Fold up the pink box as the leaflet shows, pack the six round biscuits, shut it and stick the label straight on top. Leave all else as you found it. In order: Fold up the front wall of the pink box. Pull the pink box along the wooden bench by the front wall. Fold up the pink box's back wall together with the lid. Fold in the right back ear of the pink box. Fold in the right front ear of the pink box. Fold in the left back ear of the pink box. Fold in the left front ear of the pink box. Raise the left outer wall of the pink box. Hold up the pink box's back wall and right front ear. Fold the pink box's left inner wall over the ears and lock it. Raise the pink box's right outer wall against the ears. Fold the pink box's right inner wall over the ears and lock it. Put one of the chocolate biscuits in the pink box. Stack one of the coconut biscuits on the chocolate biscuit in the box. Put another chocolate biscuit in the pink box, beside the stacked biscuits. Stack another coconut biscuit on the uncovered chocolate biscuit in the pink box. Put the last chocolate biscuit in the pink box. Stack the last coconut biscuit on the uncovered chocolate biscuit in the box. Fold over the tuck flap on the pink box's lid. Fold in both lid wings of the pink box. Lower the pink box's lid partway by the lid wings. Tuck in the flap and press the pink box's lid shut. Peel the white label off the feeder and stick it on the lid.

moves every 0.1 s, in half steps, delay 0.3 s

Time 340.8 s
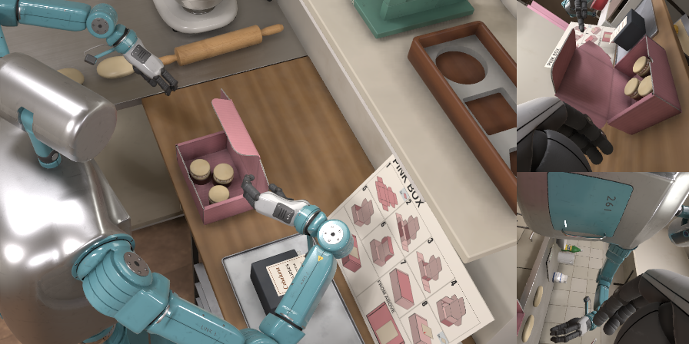C555 R522796450477545586406467493039t515520624i521574625m504575626e518800358 L456816537528595512420517557037t515479624i521428625m504428625e355764544

R538498492495484469500
R537500495495484469500
R538504496495484469500
R539506500495484469500
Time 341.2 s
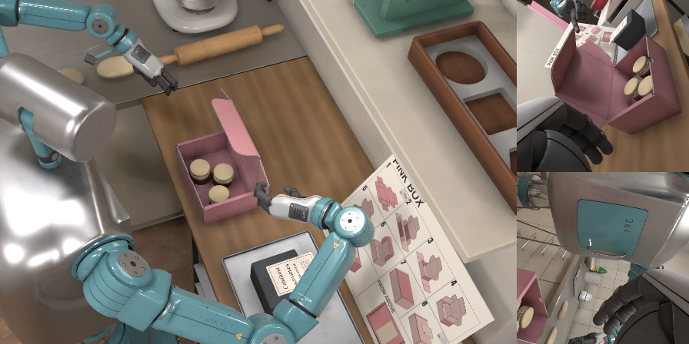C555 R530796448478553582402488482039t515520624i521574625m504575626e523793364 L456816537528595512420517557037t515479624i521428625m504428625e355764544

R538508503495484469500e517462528
R536508506495484469500e517456523
R534510507495484469500e515456520
R524508505497488479500
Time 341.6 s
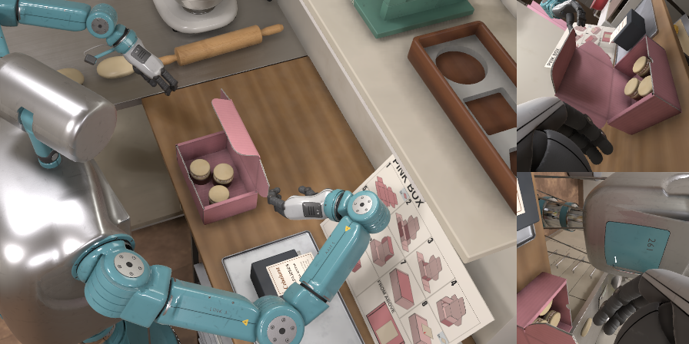C555 R538797447481559578405508470039t515520624i521574625m504575626e526786370 L456816537528595512420517557037t515479624i521428625m504428625e355764544

R512502501
R503500501499500498500
R500500500
hold
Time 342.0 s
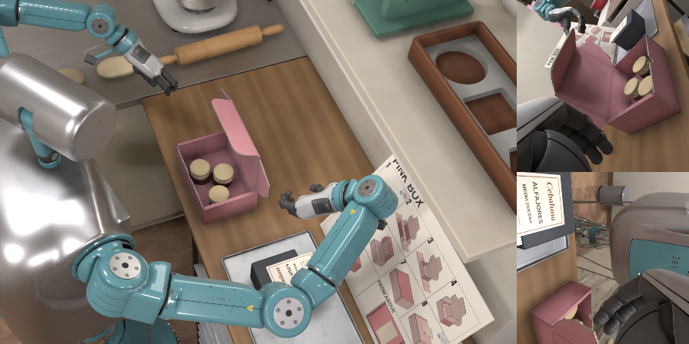C555 R543799448483563576410521462039t515520624i521574625m504575626e528780374 L456816537528595512420517557037t515479624i521428625m504428625e355764544

B499503498
B496512489
B492527476
B489541464
